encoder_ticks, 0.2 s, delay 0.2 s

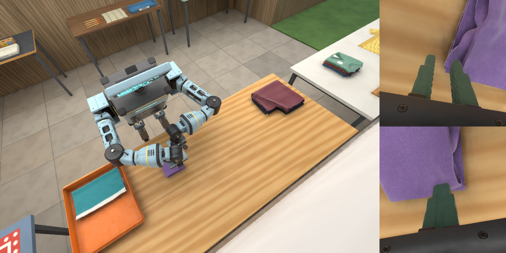R joints 122 9 -91 73 98 -93 -116, 539 -10 869, -15 0 -99, 0 100 0, 0. L joints 113 22 -84 110 81 -94 87, 449 42 851, 6 -2 -100, 0 -100 2, 22. Torso joints 345. Base. Camera 969 -97 1874, -52 24 -82, 52 85 -8
3433,2147,1015,2875,3165,987,731,0,3337,2303,1090,3302,2964,983,3037,22,345,0,0,2048

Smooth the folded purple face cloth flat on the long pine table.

3419,2135,1009,2865,3154,1001,731,0,3338,2292,1067,3295,2956,990,3044,20,346,0,0,2048
